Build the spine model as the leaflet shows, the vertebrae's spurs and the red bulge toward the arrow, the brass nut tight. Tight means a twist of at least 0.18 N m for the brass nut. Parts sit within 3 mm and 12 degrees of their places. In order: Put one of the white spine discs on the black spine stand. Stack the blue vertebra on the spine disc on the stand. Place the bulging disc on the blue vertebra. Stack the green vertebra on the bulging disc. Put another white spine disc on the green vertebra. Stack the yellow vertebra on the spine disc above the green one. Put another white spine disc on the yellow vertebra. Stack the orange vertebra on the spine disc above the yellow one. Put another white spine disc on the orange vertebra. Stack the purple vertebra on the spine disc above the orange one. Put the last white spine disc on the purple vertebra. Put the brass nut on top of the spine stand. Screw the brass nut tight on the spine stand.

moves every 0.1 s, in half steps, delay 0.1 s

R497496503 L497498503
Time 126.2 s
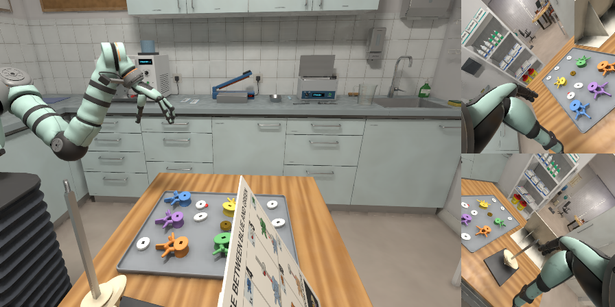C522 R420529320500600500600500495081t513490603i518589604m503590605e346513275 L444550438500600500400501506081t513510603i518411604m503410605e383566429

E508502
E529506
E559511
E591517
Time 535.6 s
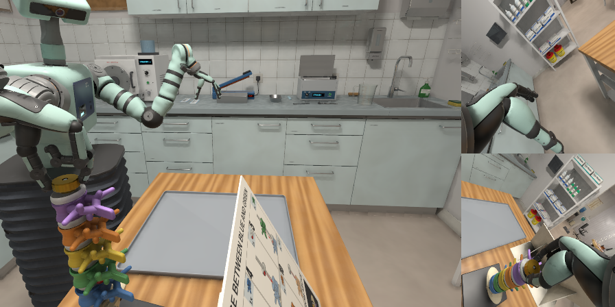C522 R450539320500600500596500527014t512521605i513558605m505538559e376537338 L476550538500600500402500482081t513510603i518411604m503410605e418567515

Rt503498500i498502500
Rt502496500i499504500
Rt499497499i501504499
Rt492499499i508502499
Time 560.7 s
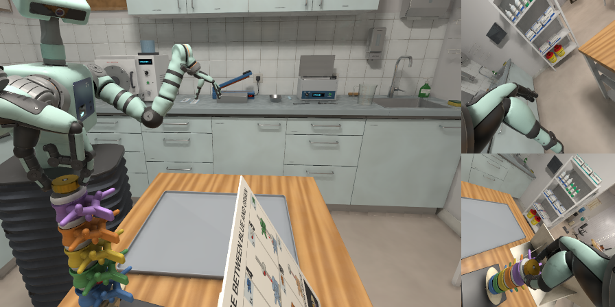C522 R450539320501600500597499526016t512519604i513558605m506537556e374536338 L476550538500600500402500482081t513510603i518411604m503410605e418567515

R497496502500518500500
R497496502500520500500
R498496504500520500500i501495499m500500499
R498496504500520500500
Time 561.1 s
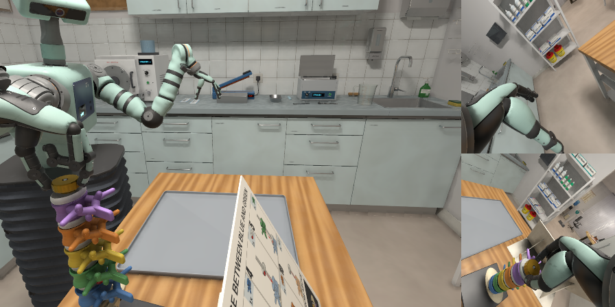C522 R450539320501600500599499513016t512519604i513558605m506537556e372537338 L476550538500600500402500482081t513510603i518411604m503410605e418567515

R497496502500520500500i501496500
R497496502500518500500i500497500
R497496502500518500500
R496496501500516500500t502505499i500496499
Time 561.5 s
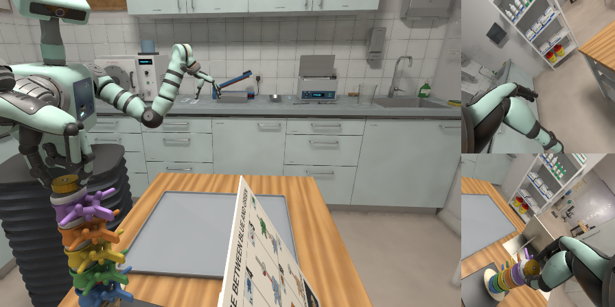C522 R450539320501600500600499498016t512519604i513557605m506537555e370537338 L476550538500600500402500482081t513510603i518411604m503410605e418567515

hold
hold
Rt501504500i500497499e489488499
Rt500501500i500499500
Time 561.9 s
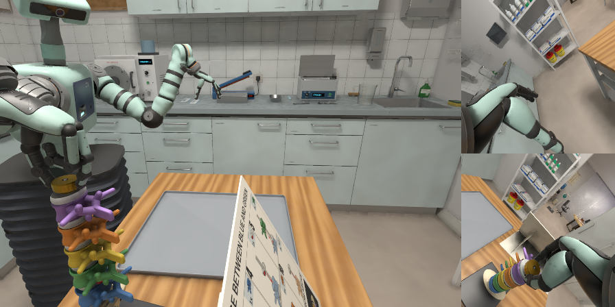C522 R450539320501600500600499493015t512520604i513557605m506537555e369536338 L476550538500600500402500482081t513510603i518411604m503410605e418567515

Rt500499500i500501500
Ri500501500
R498496501t500498500i500502500
Rt500497500i500502500
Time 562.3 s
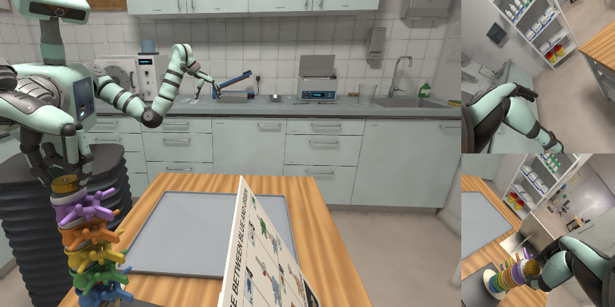C522 R450539320501600500600499493017t512519604i513559605m506537555e369535338 L476550538500600500402500482081t513510603i518411604m503410605e418567515

Rt500496500i500503500
Rt500497500i500504500m500500501
Rt501498500m500500504
Rm500500505
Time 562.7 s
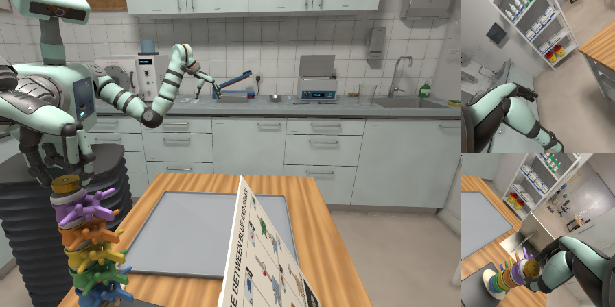C522 R450539320500600500600500493022t512515604i513563605m506537556e369535338 L476550538500600500402500482081t513510603i518411604m503410605e418567515

Ri500501500m500500505
hold
hold
Rt500505500i500496500m499500501
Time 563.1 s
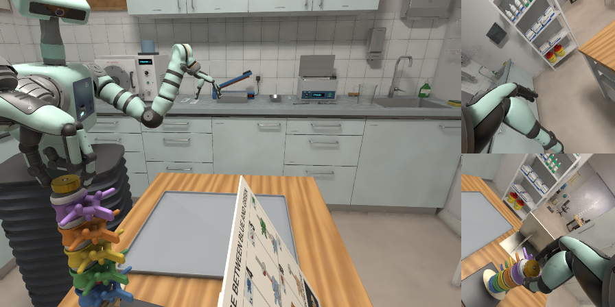C522 R450539320500600500600500493023t513515604i513564605m506537561e369535338 L476550538500600500402500482081t513510603i518411604m503410605e418567515

hold
Ri500495500m500500501
Rt500503500i500496500
Rt500498500i500496500
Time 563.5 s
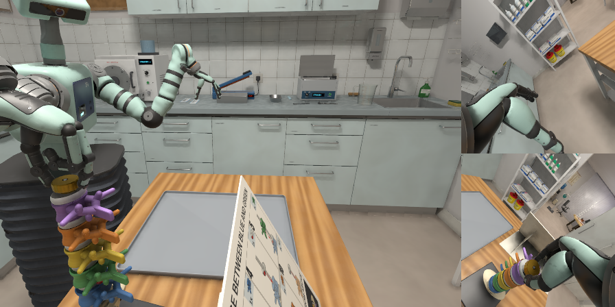C522 R450539320500600500600500493017t513519604i513559605m505536562e369535338 L476550538500600500402500482081t513510603i518411604m503410605e418567515

Ri500496500
Rt500500501i500499500
Rt500505500i500496499m500500499
Rt501510499i501492498m500500497
Rt501509498i501492498
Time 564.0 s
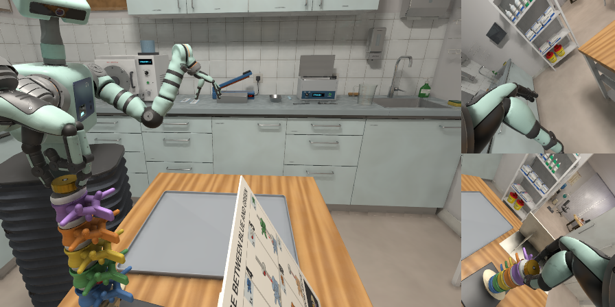C522 R450539320500600500600500493015t513519605i513557605m506537561e369535338 L476550538500600500402500482081t513510603i518411604m503410605e418567515

Rt501510498i501490498m500500497
Rm500500497
hold
Rm500500497
hold
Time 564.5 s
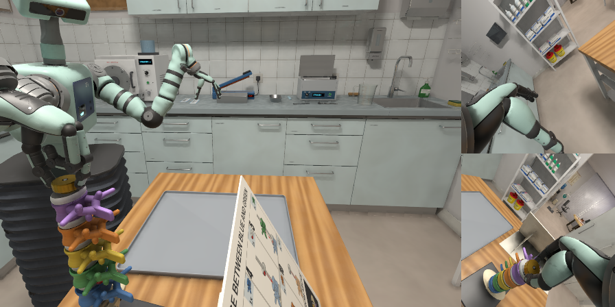C522 R450539320500600500600500493014t513520604i513557605m506537556e369535338 L476550538500600500402500482081t513510603i518411604m503410605e418567515

hold
Rt500509498m500500498
hold
hold
Rm500501499
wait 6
Rt501505499i501496499m500500501
Rt500496500i500504500m500500502
Rt498495500i501505500
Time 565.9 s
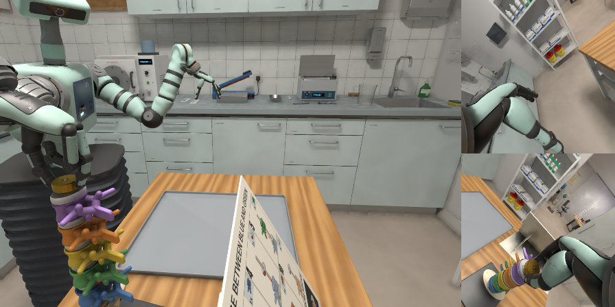C522 R450539320500600500600499493016t513519604i513558605m506538554e369535338 L476550538500600500402500482081t513510603i518411604m503410605e418567515

Rt493497500i507503500m500500502
Rt487502500i512498500m500500502
Rt485507500i514493500m500500502
Rt489508500i509492500
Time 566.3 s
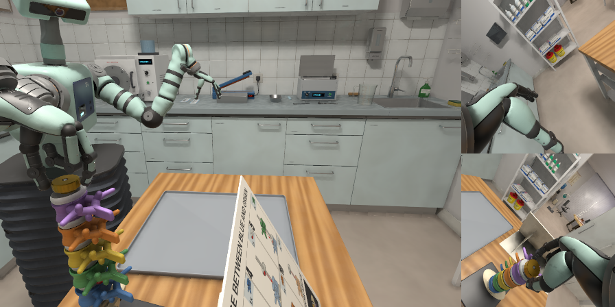C522 R450539320500600500600500493017t500518605i524558606m506537557e369535338 L476550538500600500402500482081t513510603i518411604m503410605e418567515

Rt498509500i503491499m500500501
Rt506511500i496490498m500500501
Rt509512499i493489497
Rt509506500i494492498m500500501
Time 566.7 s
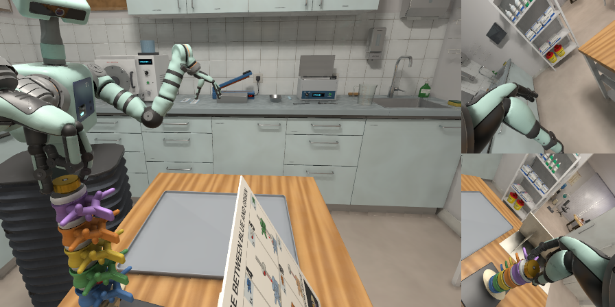C522 R450539320500600500600500493005t499527605i527551605m506537558e369535338 L476550538500600500402500482081t513510603i518411604m503410605e418567515

Rt509506500i494492498
Rt510505499i494493497
Rt511505499i493493497
Rt512506498i493493496
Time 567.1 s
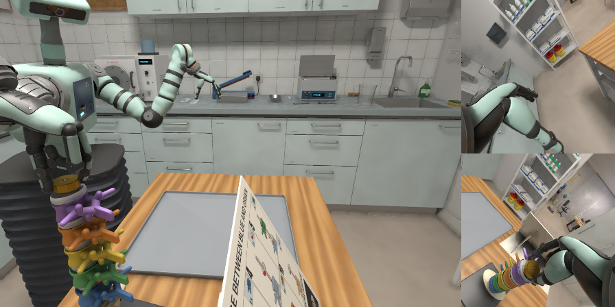C522 R450539320501600500600499493007t500525604i523552605m506537558e369535338 L476550538500600500402500482081t513510603i518411604m503410605e418567515

Rt514506498i493493497
Rt515507498i493492497m500500501
Ri494491497
Rt514509498
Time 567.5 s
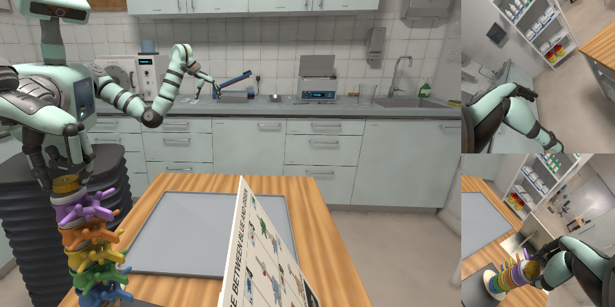C522 R451539320501600500600499494012t503522604i516555605m506537559e369535338 L476550538500600500402500482081t513510603i518411604m503410605e418567515

Rt511498501i496502500
Rt510495501i497505500
Rt508495501i498504500
Rt499497500i503502500
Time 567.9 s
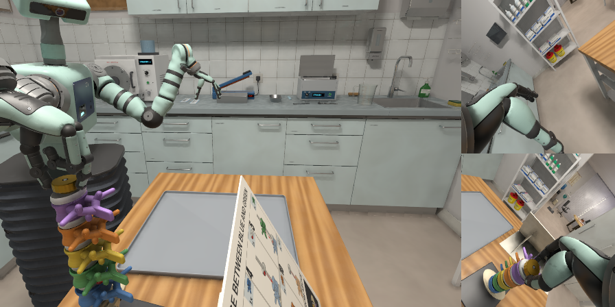C522 R450539320501600500600499493019t513517605i512560605m506537559e369535338 L476550537501600500402500482081t513510603i518411604m503410605e418567515

Rt489501500i510499500
Rt484505500i515495500
Rt486508500i513493500
Rt494509499i506492499
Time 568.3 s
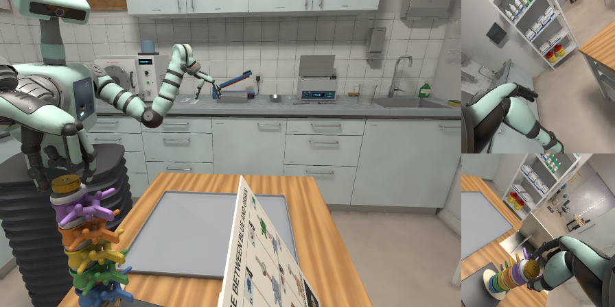C522 R450539320500600500600500493015t498519605i527557606m506537559e369535338 L476551538500600500402500482081t513510603i518411604m503410605e418567515

Rt503511499i498490498
Rt508512499i493488497
Rt510507500
Ri494491498
Rt510506499i494492497
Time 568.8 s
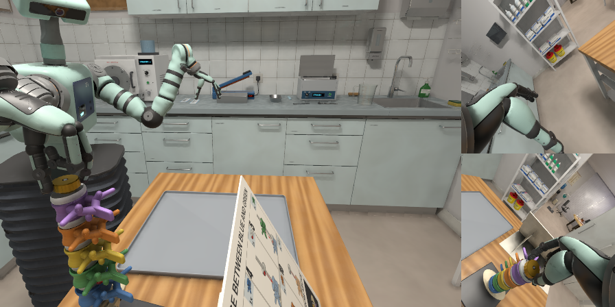C522 R450539320500600500600500493007t499525605i526552606m506537559e369535338 L476550538500600500402500482081t513510603i518411604m503410605e418567515

Rt510506499i493492497
Rt511507499i492492497
Rt512507498i492492497
Rt513508498i493492497
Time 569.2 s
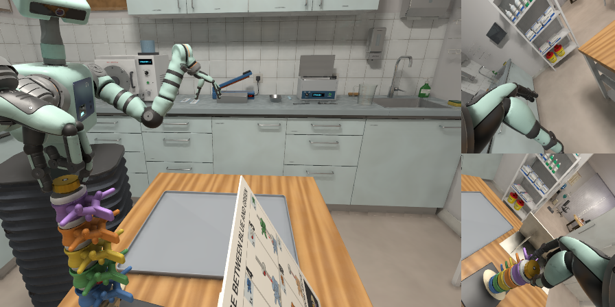C522 R450539320501600500600499493010t501523604i520554606m506537559e369535338 L476550538500600500402500482081t513510603i518411604m503410605e418567515

Rt514509498i494491497
R496496501
Rt510509498i498490497
Rt510504499i498495498
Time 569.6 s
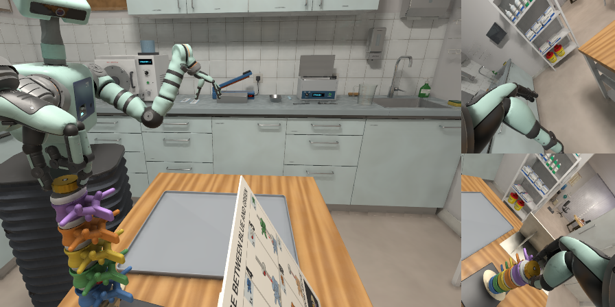C522 R451539320501600500600499494013t504521604i514556606m506537559e369535338 L476551538500600500402500482081t513510603i518411604m503410605e418567515

Rt511497500i498502499
Rt510495501i497505500
hold
Rt502498500
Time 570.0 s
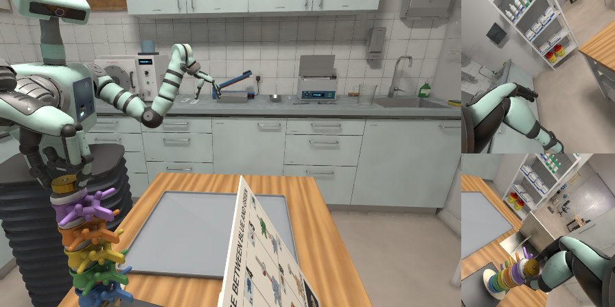C522 R450539320501600500600499493020t514517604i512560606m506537559e369535338 L476550537501600500402500482081t513510603i518411604m503410605e418567515

Rt499499500i500501500
Ri501501500
Rt500501500i501500500
Rt500501500i501501500m500500502
Rm500499503
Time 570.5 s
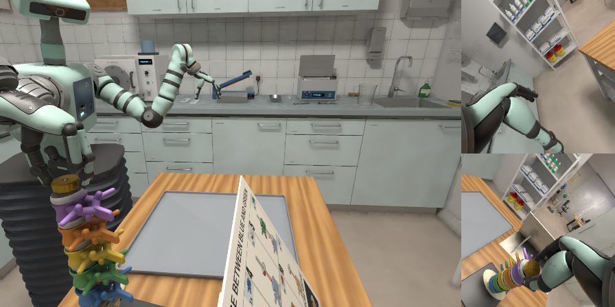C522 R450539320500600500600500493021t513516604i513561606m506537559e369535338 L476550538500600500402500482081t513510603i518411604m503410605e418567515

hold
Rt500498500i500503500
hold
R497498502
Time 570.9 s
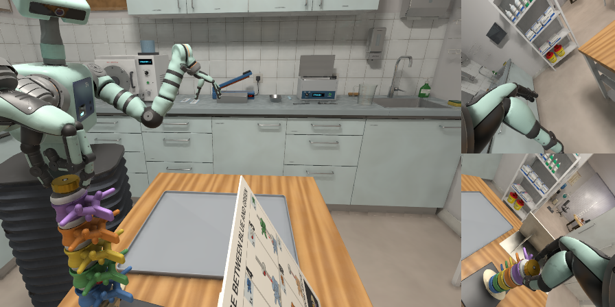C522 R450539320500600500600500493022t513515604i513564606m506536562e369535338 L476550538500600500402500482081t513510603i518411604m503410605e418567515

hold
R498498501
R498498501
R497498502
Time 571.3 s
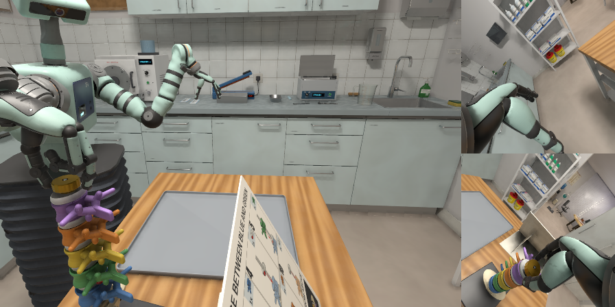C522 R450539320500600500600500493023t513515604i513565606m506536562e369535338 L476550538500600500402500482081t513510603i518411604m503410605e418567515

hold
hold
R497498502
hold
hold
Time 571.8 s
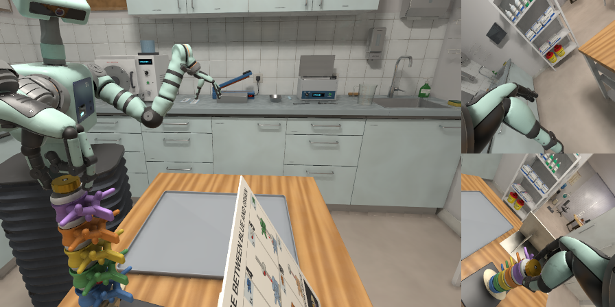C522 R450540320500600500600500493023t513515604i513565606m506536562e369536338 L476550538500600500402500482081t513510603i518411604m503410605e418567515

hold
R496498501
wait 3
R498494504
R498492504
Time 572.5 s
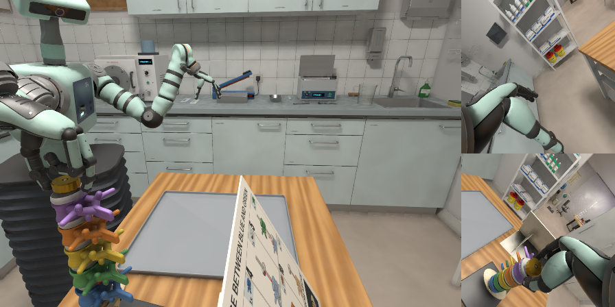C522 R450540320500600500600500493023t513515604i513565606m506536562e368536338 L476550538500600500402500482081t513510603i518411604m503410605e418567515

R497492502
R496492501
R496492501
hold
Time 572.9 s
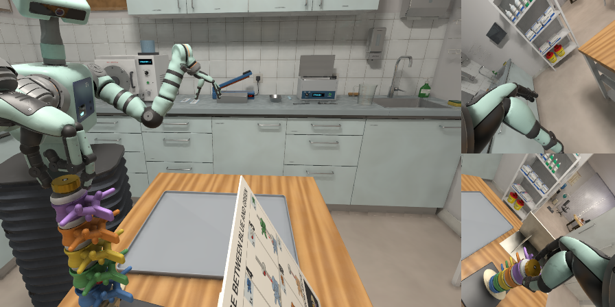C522 R450539320500600500600500493023t513515604i513565606m506536562e369535338 L476550538500600500402500482081t513510603i518411604m503410605e418567515

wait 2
Rt500505500i500494500
hold
Rt500505500i500494500
Rt500504500i500494500
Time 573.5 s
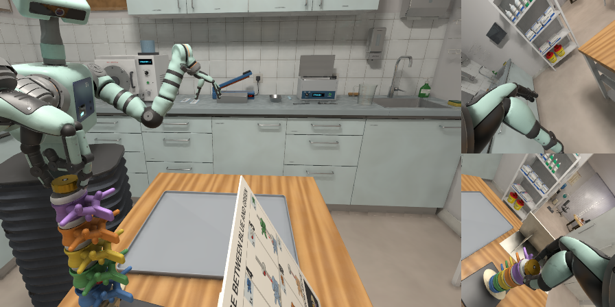C522 R450539320500600500600500493017t513519605i513560606m506536562e369535338 L476550538500600500402500482081t513510603i518411604m503410605e418567515

Rt500501500i500496499
Rt500506499i501492498m500500499
Rt500510498i501488497m500500497
R497496502t501512497i502487497
Rt501513497i502487497m500500497
Rm500500497
Rt500512497
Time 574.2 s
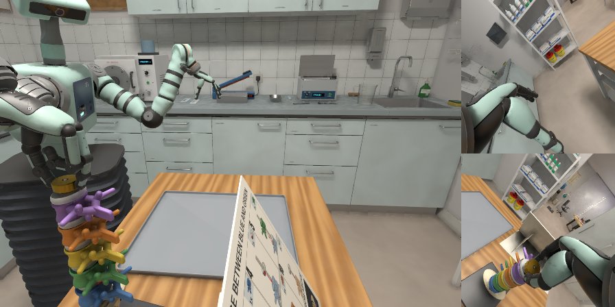C522 R450539320500600500600500493015t514520604i513558606m506537558e369535338 L476550538500600500402500482081t513510603i518411604m503410605e418567515

Rm500500497
hold
hold
Rm500500498
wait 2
R497496502499506498500m500501499
R497496502499520498500
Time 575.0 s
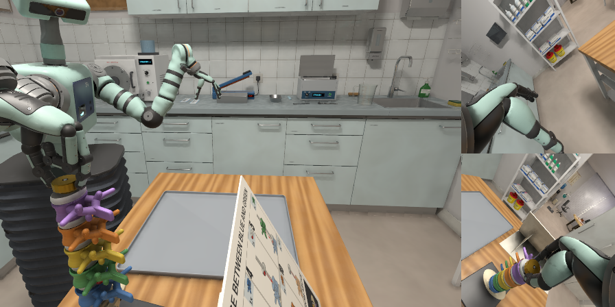C522 R450539320501600500600499492014t514520604i513558606m506537554e368535338 L476550538500600500402500482081t513510603i518411604m503410605e418567515

R497496502500528500500
R497496502500530500500
R497496502500530500500
R497496502500530500500t504512497m500500499
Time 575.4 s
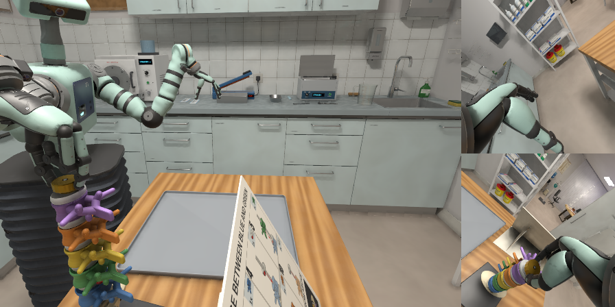C522 R450539320501600499596499472014t510521604i514557606m506538553e366534338 L476550538500600500402500482081t513510603i518411604m503410605e418567515

R498494501502530499500
R497494502502530499500
R497496502500530500500t507513497
R497496502500488500500
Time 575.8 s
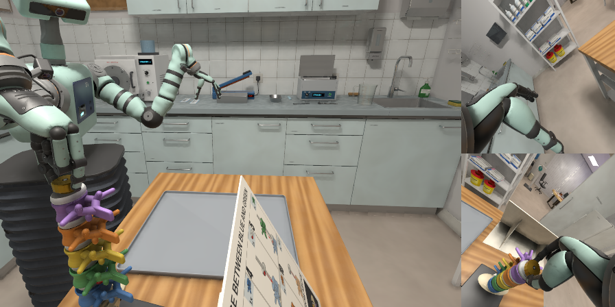C522 R450539320501600500587499451014t509521604i514556606m506538552e365531338 L476550537500600500402500482081t513510603i518411604m503410605e418567515

hold
hold
hold
hold
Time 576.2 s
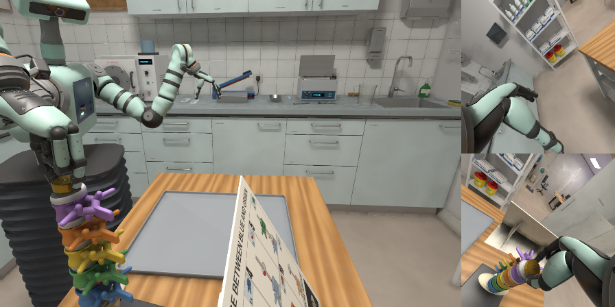C522 R450539320501600500591499458014t511521604i514557606m506538552e365532338 L476550538500600500402500482081t513510603i518411604m503410605e418567515

Rt503506499i500494499
Rt501500500i500499500
Rt500499500i500501500
Rt500498500i500501500
Rt500498500i500502500
Rt500497500i500503500
Ri500503500
Rt501499500i500503500m500499504
Rm500499505
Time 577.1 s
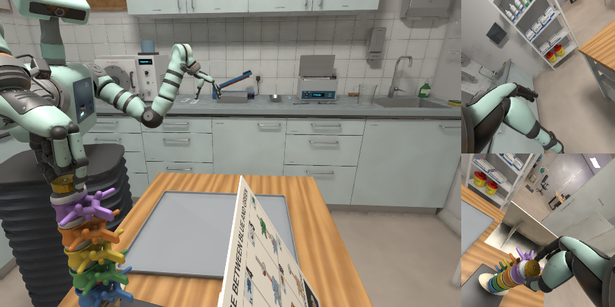C522 R450539320501600500591499458021t511516604i513562606m506537553e365532338 L476550538500600500402500482081t513510603i518411604m503410605e418567515

Rt501500500m500500505
Ri499500499m499500505
Rm499500505
hold
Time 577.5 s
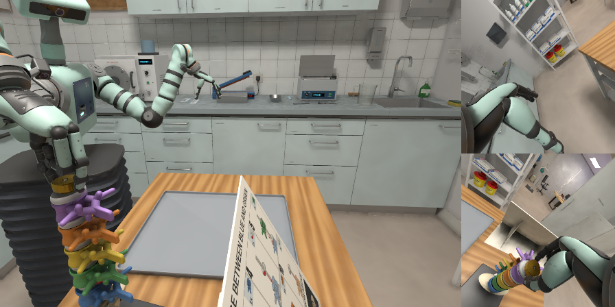C522 R450539320501600500591499458021t512516604i513562605m505536560e365532338 L476550538500600500402500482081t513510603i518411604m503410605e418567515

Rm500500502
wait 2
R497496502500498500500
hold
R497496502500498500500
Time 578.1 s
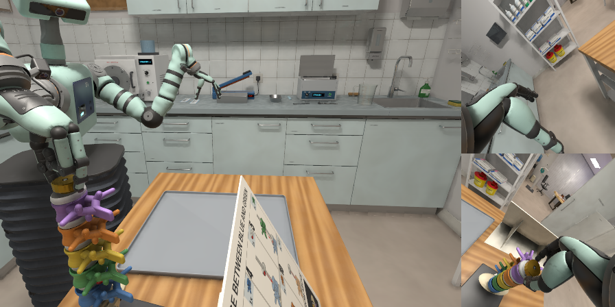C522 R450539320501600500591499459021t512516604i513563605m505536562e365532338 L476550538500600500402500482081t513510603i518411604m503410605e418567515

hold
R497496500
hold
hold
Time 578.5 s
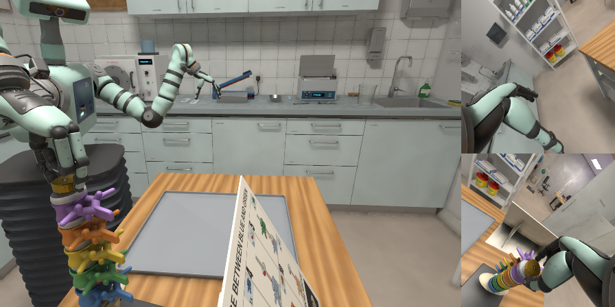C522 R450539320501600500591499459021t512516604i513563605m505536562e366532338 L476550538500600500402500482081t513510603i518411604m503410605e418567515

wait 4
R497496502t501505500i500496500
hold
Ri500496500
Rt500499500i500496500
